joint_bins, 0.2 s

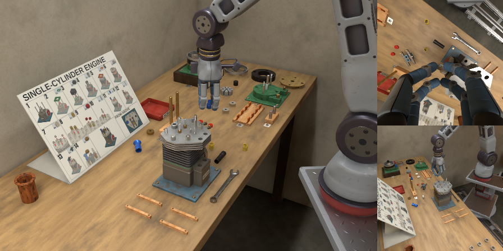R joints 38 13 118 0 48 -128, 639 -274 213, 0 -1 -100, -1 100 -1, 9, tips 18 -12 146, 18 13 147, -18 7 145, -18 -8 145. Torso joints 399. Base. Camera 755 753 761, -5 -85 -52, -100 6 0

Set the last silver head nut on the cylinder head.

106 130 114 129 138 94 0 128 127 129 128 130 129 128 129 129 128 127 129 128 128 128 128
